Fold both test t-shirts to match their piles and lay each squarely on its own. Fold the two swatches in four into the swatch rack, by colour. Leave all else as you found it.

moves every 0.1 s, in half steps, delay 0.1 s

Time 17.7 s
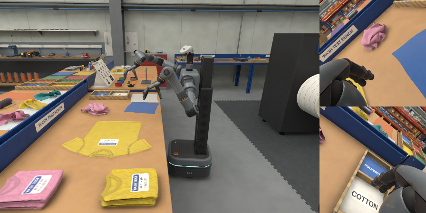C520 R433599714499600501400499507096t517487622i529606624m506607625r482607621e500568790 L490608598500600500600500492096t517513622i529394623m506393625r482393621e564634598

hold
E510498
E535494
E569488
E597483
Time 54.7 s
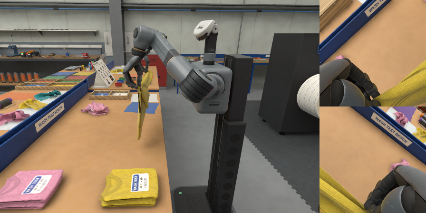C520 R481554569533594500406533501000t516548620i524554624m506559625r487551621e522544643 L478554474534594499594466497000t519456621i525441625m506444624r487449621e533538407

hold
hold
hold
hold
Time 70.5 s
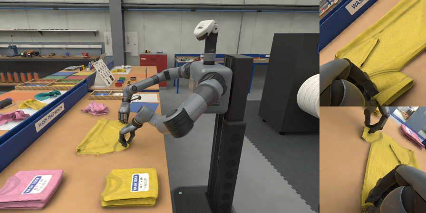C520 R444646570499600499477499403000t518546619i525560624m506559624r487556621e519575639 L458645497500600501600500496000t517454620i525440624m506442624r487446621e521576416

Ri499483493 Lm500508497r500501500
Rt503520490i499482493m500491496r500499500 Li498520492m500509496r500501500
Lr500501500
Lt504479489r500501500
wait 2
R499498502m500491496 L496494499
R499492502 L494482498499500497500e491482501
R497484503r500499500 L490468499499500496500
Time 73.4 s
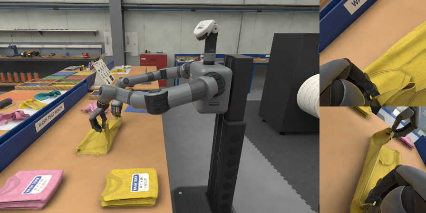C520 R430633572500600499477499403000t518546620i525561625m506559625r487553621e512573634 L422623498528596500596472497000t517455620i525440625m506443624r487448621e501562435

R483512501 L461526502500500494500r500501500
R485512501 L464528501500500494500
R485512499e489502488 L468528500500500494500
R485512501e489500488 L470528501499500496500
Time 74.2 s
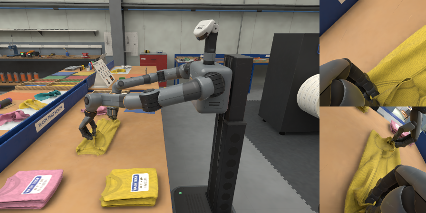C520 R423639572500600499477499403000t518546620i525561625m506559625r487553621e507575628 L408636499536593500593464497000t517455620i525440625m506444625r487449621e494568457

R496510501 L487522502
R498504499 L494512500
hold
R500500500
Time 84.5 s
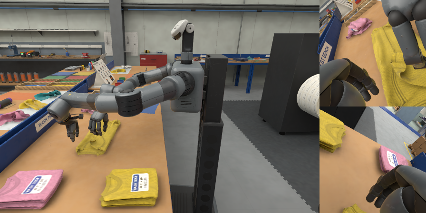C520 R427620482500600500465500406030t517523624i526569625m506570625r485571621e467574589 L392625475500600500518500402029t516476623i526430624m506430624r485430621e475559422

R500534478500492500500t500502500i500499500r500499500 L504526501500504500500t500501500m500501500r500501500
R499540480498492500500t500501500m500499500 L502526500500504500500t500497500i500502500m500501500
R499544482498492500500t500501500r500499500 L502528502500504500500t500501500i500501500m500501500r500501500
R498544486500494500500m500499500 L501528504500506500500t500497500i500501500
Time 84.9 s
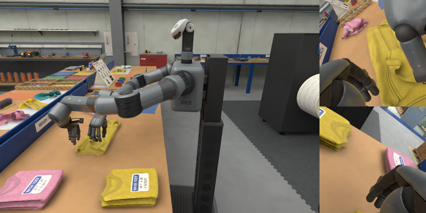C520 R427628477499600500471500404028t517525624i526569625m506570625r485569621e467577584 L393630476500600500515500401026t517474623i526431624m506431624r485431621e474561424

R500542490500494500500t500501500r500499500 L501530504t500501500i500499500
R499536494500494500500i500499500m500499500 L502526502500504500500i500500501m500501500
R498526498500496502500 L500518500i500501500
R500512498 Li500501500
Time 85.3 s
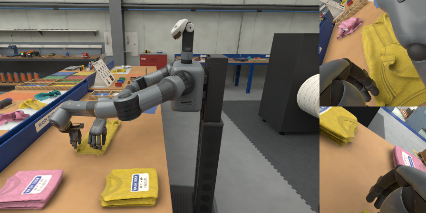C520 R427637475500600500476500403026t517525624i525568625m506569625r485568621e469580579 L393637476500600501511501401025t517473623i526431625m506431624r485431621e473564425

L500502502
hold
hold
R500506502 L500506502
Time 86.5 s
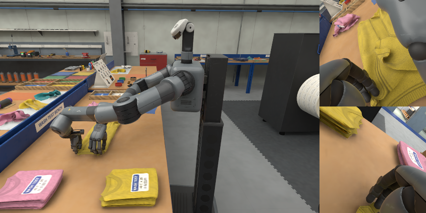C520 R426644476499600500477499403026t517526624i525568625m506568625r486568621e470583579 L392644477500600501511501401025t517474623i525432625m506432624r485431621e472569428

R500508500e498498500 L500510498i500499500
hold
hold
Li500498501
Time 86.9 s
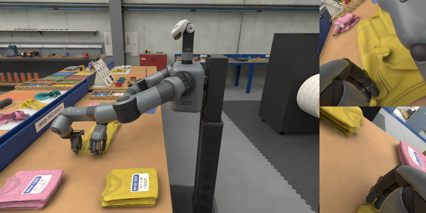C520 R426645476498600500477499403026t516526624i525568625m506568625r486568621e470583578 L392645477500600501511501401025t517474623i525433624m506432624r485431621e471568428

hold
Rt501502500i500498500m500498500r500498500 Lt500498500i500501500m500502500r500502500
R498508502t501506499i500497500r501494500 Lt500496499m500501500r501506500
Rt501513497i499494498m500497499 L500510500t501488497i500506499m500503499
R500508502t502516496i499492498m500496499r500495500 Lt501482495i499510498m500505499
Rt501510498i500495499 L500508498i499508498r500502500
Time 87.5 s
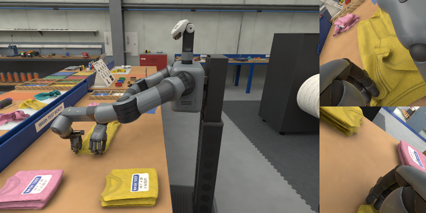C520 R426645476498600500477500403018t517530623i525564624m506566624r486564621e470583578 L392645478500600501511501401019t517470622i525434624m506434624r486436621e471568428

Rt501511497i500494499m500496499r500498500 Lt501485494i499509497m500506498r500502500
Rt501507498i500495499m500496499r500498500 L500506498t501491497r500503500
R500504502t501508497i500494498m500496499r500497500 Lt501491497i499507498m500504499r500503500
Rt501506498m500496499r500497500 Lt502490497i499508498m500503500
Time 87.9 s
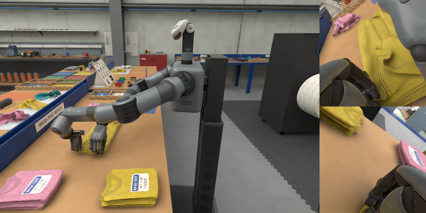C520 R426646476499600500477499403001t518542620i525558623m506561623r486560621e470583579 L392645478500600501511501401000t517457619i525441622m506439622r486439621e471568428

Rt501504499i500496499m500498500 Lt502491497m500503500r500502500
Rt501506498i500495499m500498500r500498500 L502506500t502489496i499510497m500504499r500502500
R498504502t501511496i499492497m500496499 Lt502488495i499511497m500505499r500503500
Rt501510496i499492497 L500508502t502489496
Rt501509497i499492498r500499500 Lt502490496i499510497r500502500
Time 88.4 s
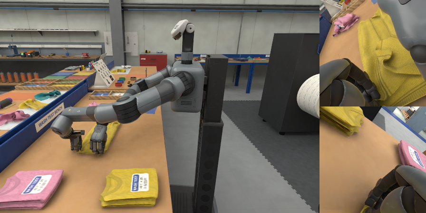C520 R426646476499600500477499403000t517543620i525558623m506558623r487557621e470584579 L392645478500600501511501401000t517456620i525441623m506441623r486443621e471568428

Rt501507497i499493498r500498500 Lt501491497i499508498
R497504504t502515494i499489496m500495499 Lt502487495i499511496m500505498r500501500
Ri499489496 Lr500501500
R499504504t503520490i499485494m500493497r500499500 Lt503479490i499515494m500507497r500501500
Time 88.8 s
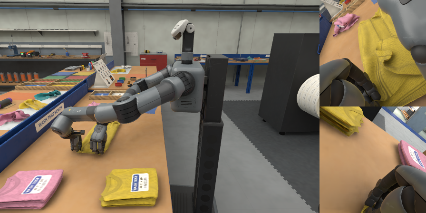C520 R426646476498600500477499403000t517543620i524557624m506557623r487555621e470584579 L392645478500600501511501401000t517457621i525442624m506442623r487444621e471568428

Rt504521489i499484493m500493497r500499500 L500508502t504478489i499516493
Rt504522489i499483493m500493497 Lt504477489m500507497r500501500
Rr500499500 Li499517493
Rm500492497r500499500 Lm500507497r500501500
Rt504522489r500498500 Lt504477488r500501500
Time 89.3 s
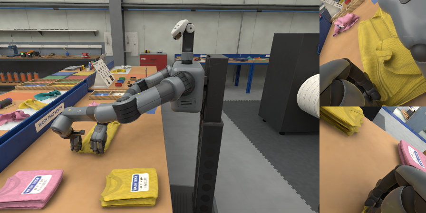C520 R426646477498600500477499403000t517545620i524557624m506556623r487554621e470584580 L392645478500600501511501401000t517456621i525442624m506444623r487446621e471568429

hold
Ri499482493 Li499518493m500508497
hold
Rt504523488m500492496 Lt504476488r500501500
Rm500491496r500499500
hold
R498502502 L500504500i499518492
R499492504 L500496502
R499480506t504524488i499482492 L501486504
R499468508 L501472508
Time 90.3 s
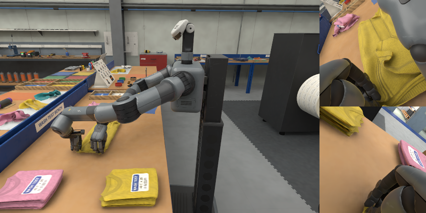C520 R426645477499600500477499403000t516544621i524556624m506556624r487552621e470583580 L392645478500600501511501401000t517457621i524442624m506444624r487448621e471568428

R502464512 L500462510m500508496
R502464514r500499500 L502462512
R502466514500498498500 L504464515
R501464516 L502464514
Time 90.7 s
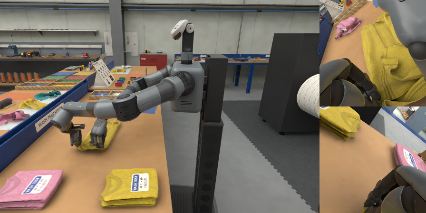C520 R426638479498600500476499403000t516545621i524556624m506556624r487551621e469581584 L393638481500600501511501401000t517456621i524443624m506444624r487448621e472565427

R499464518500500500500 L499464516
R501468520 L501466520
R500470522 L500468522
R500470524 L500470526
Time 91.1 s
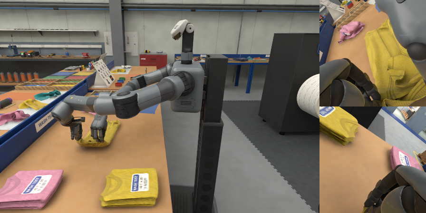C520 R426630483499600500477499403000t516545621i524556624m506556624r487551621e468578589 L393630484500600500511500401000t517456621i524443624m506444624r487448621e472562426

R500474522 L502474525e493486505
R501480518 L501480520e495484503
R502488512 L500486512
R501494506
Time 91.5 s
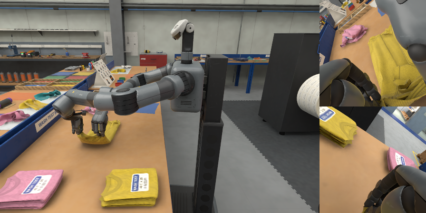C520 R426625488499600500477499403000t516545621i524556624m506556624r487551621e467576593 L393624489500600500511500401000t517456621i524443624m506444624r487448621e470559427

L500498500
hold
hold
hold
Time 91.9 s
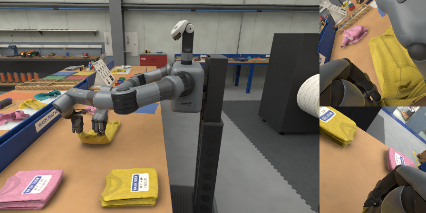C520 R427624489499600500477500403000t516545621i524556624m506556624r487551621e467576594 L393624490500600501511501401000t517456621i524443624m506444624r487448621e470559427

hold
R500490510e498488510 L500490510
R501478520 L502476523
R501466535 L500464536
R503460543 L501458545
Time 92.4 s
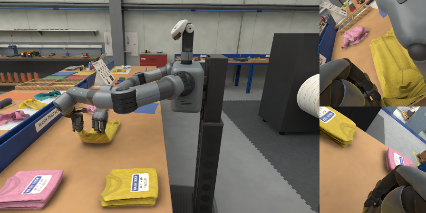C520 R426622491499600500477500403000t516545621i524556624m506556624r487551621e467574597 L393621492500600501511501401000t517456621i524443624m506444624r487448621e470558428

R502458549 L500458551
R502462551 L502466551
R502470551 L502472551
R502478553 L502478553
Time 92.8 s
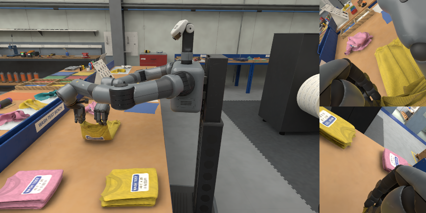C520 R427613501498600499477499403000t516545621i524556624m506556624r487551621e469571606 L393613502500600500511500401000t517456621i524443624m506444624r487448621e467555431

R502488553 L502488553
R501496555498500500500 L502496553
R501498557496500499500 L501498557e484496526
R503500559496500499500 L503498559500498500500e481496531
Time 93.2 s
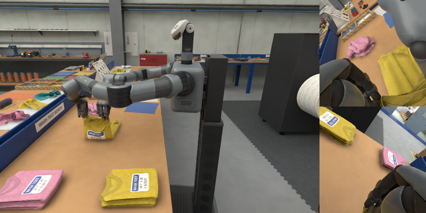C520 R427610512498600499477498403000t516545621i524556624m506556624r487551621e473570616 L393610513500600500511500401000t517456621i524443624m506444624r487448621e464555436

R505500559496500501500 L504500561e483498530
R505500559494500501500 L504500561
R502500561494500501500 L504498561500498500500
R500500561496500501500e535492544 L503498559
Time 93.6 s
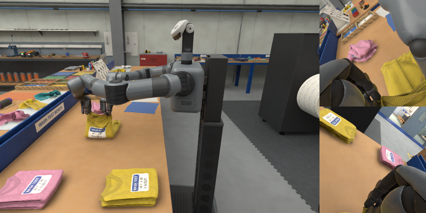C520 R428610525498600495477494403000t516545621i524556624m506556624r487551621e480571627 L394610527501600500512500401000t516456621i524443624m506444624r487448621e459555443

R503502559496500501500e536490542 L503502557
R505504556494500499500 L501504555502498502500
R505508556492500501500 L504510553
R503514557491500503500 L504516553500496500500
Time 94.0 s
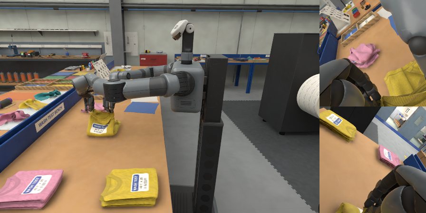C520 R429611538497599490477490403000t516545621i524556624m506556624r487551621e488570636 L394610539500600500513500401000t516456621i524443624m506444624r487448621e456556451

R501524555492500501500 L504522553500496500500
R499530555490500500500 L502528553e492506539
R500536553489500502500 L502534551500498502500
R500538551491500503500 L502536549500496502500
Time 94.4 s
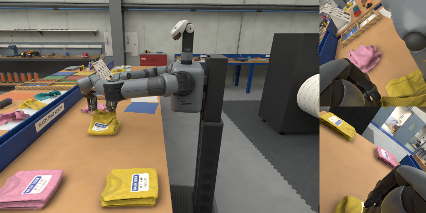C520 R429615550495598483477483404000t516545621i524556624m506556624r487551621e498571644 L395615551501600500515500401000t516456621i524443624m506444624r487448621e454557460

R502540551492500501500 L505538547
R504538549492500501500 L503538545502496500500
R505540547491500503500 L501540545
R503540547489500502500 L501540545500496500500
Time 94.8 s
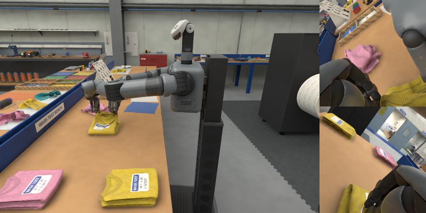C520 R429624561494597476477476406000t516545621i524556624m506556624r487551621e506574647 L396623562500600500518500402000t516456621i524443624m506444624r487448621e453561469

R503542547489500502500 L501542545
R501544543491500503500 L502542541500498502500
R501536533492500501500 L503536531500498502500
R500524522494500501500e506510499 L501524520
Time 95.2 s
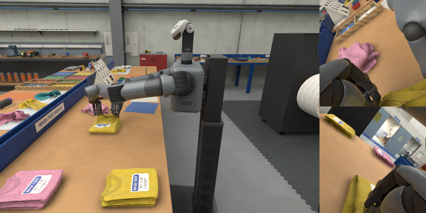C520 R430633571491595469478468408000t516545621i524556624m506556624r487551621e512579649 L396633571501600500520500402000t516456621i524443624m506444624r487448621e453567480

R500512510 L500512510502498500500
R502504502
hold
hold
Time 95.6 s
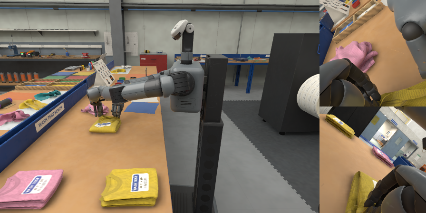C520 R430636574491594466478465409000t516545621i524556624m506556624r487551621e514580649 L396636574500600501521500402000t516456621i524443624m506444624r487448621e454569483

R500500500 L500500500
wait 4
R502502500 L500502500
R502504500 L500504500
R504506501 L502508502
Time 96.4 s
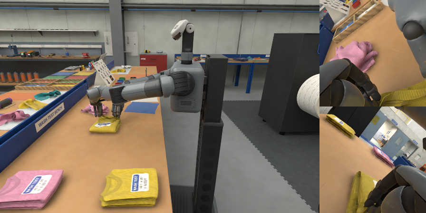C520 R430636574491594467478465409000t516545621i524556624m506556624r487551621e514580649 L396636574500600501521501402000t516456621i524443624m506444624r487448621e454569483

R506510501 L502510502
R506512503 L499512504
R506510503 L499512504
R506508501 L501510504e501498506
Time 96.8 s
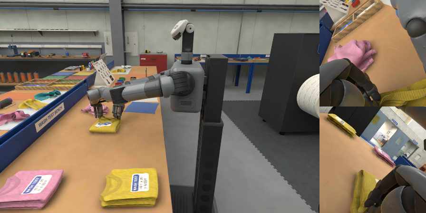C520 R431638574491594467478466409000t516545621i524556624m506556624r487551621e514581649 L396639575500600501521501402000t516456621i524443624m506444624r487448621e454570484

R504506501 L500506500
hold
Lr500501500
R500500498
L500502500
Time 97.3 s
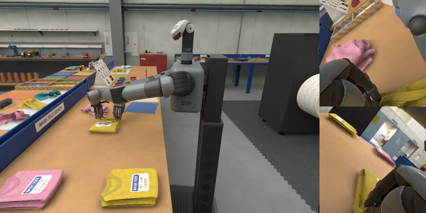C520 R432639574491594467478465409000t516545621i524556624m506556624r487551621e515581649 L396640575500600501521501402000t516456621i524443624m506444624r487448621e454570485

hold
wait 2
R502500502 L502498502
R501500504t503516492i499486494m500494497r500502500 L501498506t503483493i499513495m500505498r500498500
R503498507t501500499i500497498m500501499r499508500 L501500508t501499500i500503499m500499500r499493500
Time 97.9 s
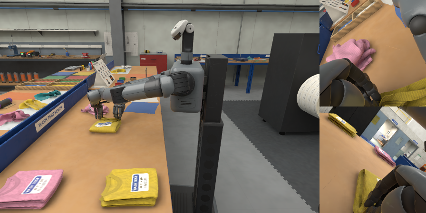C520 R432639574491594467478465409000t516545621i524556624m506556624r487551621e515581649 L396640575500600501521501402000t516456621i524443624m506444624r487449621e454570485

R502498511t501491502i500502500m500503500 L498500510t501509502i500498500m500496501r499492500
R504500511t501483503i501509501m500509501r499507499 L498500512t501517502i501492500m500490500r499492500
R504502511t501487503i501506501m500505501r500505500 L500500512t500512503i500496501m500495501r500497500
R502500511t500489501i501508500m500507500r499509500 L500498510t500510501i501494500m500494500r499493500
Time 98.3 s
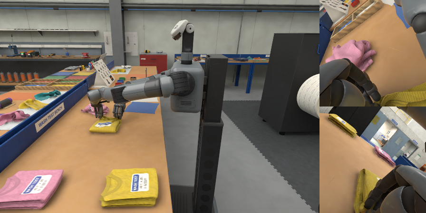C520 R432639576491594467478465409006t517537622i525559624m506560624r486558621e516581650 L396640577500600501521501402007t517464623i525440624m506440624r486441621e455570488

R500498510t500498500i500502500m500502500r500505500 L498498510t500503500m500498500r500495500
R501496508t500495500i500505500m500506500r499507500 L498498510t500505500i501494500m500495500r499493500
R502496511t500499500i500502500m500502500r500503500 L500498510t500501500i500498501m500498501r500498500
R502494511t500496500i500504500m500504500r500504500 L500496510t500503500i500497500m500496500r500496500
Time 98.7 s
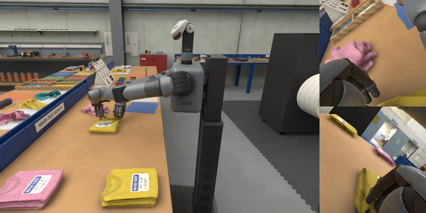C520 R433639578491594467478465409022t517527624i525566625m506566624r486566621e517580650 L396640579500600501521501402022t517473624i525434624m506434624r486434621e456570491

R503494509t500498500i500502500m500502500 L501494508m500498500r500498500
R503492509t500497500i500502500m500502500r500502500 L499492506t500503500i500497500m500498500r500497500
R503492509i500501500m500502500 L499490506m500498500
R501494506i500501500m500501500r500501500 L499492506m500499500
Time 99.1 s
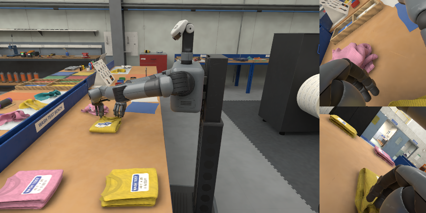C520 R433638580491594467478465409029t517524624i526570625m506570624r485570621e518579651 L396639581500600501521501402028t517476624i526431624m506431625r485430621e456570493

R501496504 L501494504
hold
hold
L500500500
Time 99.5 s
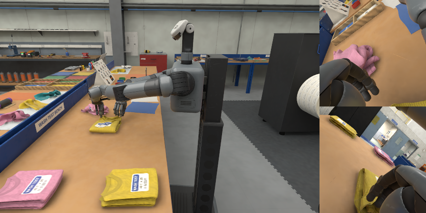C520 R433637581491594467478465409031t517523624i526570625m506571624r485571621e519578651 L396637582500600501521501402031t517477624i526430625m506429625r485429621e456569493

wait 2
R502490502 L500490502
R503478505 L501480504
R505466507 L501468506
R507460507e507472509 L501464504
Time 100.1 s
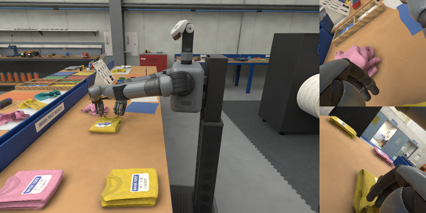C520 R434635582491594467478465409031t517523624i526570625m506571624r485571621e519577652 L396635583500600501521501402031t517477624i526430625m506429625r485429621e456568493

R510462504502506498500e512464512 L500462500500502500500
R510466500505516497500t500499500i500501500m500501500r500501500e516460513 L499464496500504500500t500501500i500499500m500499500r500499500
R511472494507524493500e518452513 L501466484500504500500
R509474491509530493500i500501500 L500468472500506500500
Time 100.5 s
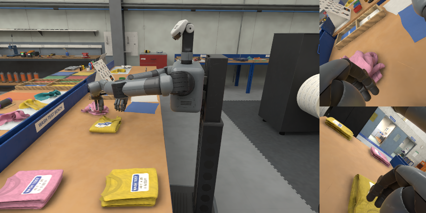C520 R435627583490595469473467409031t517523624i526571625m506571624r485571621e522570654 L396628583500600501520501402031t517477624i526429625m506429625r485429621e455565492

R508474489511532494500t500499500 L498470461500506500500t500501500
R510476489511532494500t500499500i500501500m500501500r500501500 L497472453500506500500t500501500i500499500m500499500r500499500
R510478487509532493500 L496474447500506500500e492484450
R510480485509532493500t500499500i500501500m500501500r500501500 L497476443500508498500t500501500m500499500r500499500e496482447
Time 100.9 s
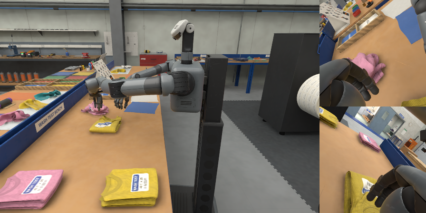C520 R437621581489597479451477416033t517522624i526572625m506572624r485572621e526558656 L395621575500600501515501401033t517478624i526428625m506428625r485428621e453562483

R511482483509532493500 L498478439500508500500t500501500
R511484482509532493500t500499500i500501500m500501500r500501500 L496482439500506500500t500501500i500499500m500499500r500499500
R511484482511532494500t500499500 L494488436498506498500t500501500
R511486483511532494500 L494492438498506498500
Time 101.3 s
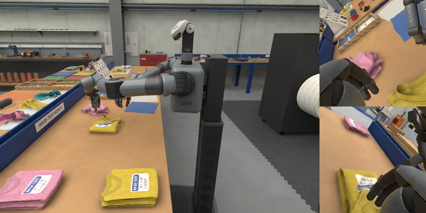C520 R439617578491599489431485429035t517521624i526573625m506573624r485573621e527554657 L395616562499600501510501401035t517479624i526428625m506427625r485427621e452559471

R509490481507532495500 L495494441500506500500
R508492475503530496500e493594491 L497496445500506500500
R505492470502522500500e500670472 L497496453
R504492488502520500500e514706439 L499498465500502498500
